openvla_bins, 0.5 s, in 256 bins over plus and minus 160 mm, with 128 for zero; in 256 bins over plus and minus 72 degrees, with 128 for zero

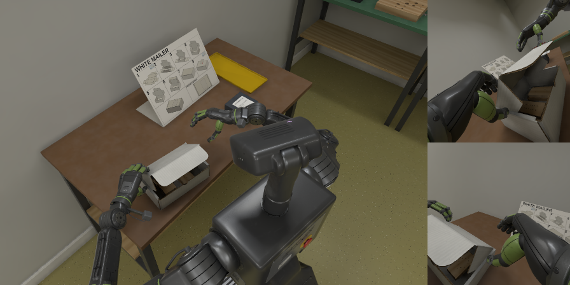R -45 -42 1260, -60 65 46, -73 -68 -1, 70, tips 15 4 124, 21 90 126, 4 90 126, -12 90 122, -27 89 109. L -249 135 1200, 20 -1 98, -6 100 2, 49, tips 15 -15 124, 21 -81 125, 4 -79 126, -12 -79 122, -27 -81 109. Base. Camera 1984, 0 -65 -76

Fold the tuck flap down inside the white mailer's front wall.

82 155 81 119 150 135 238 128 121 128 128 135 128 128 135 128 128 135 127 128 133 126 124 129 125 114 126 142 153 128 131 128 128 126 128 128 125 128 128 126 128 128 125 128 128 128 128
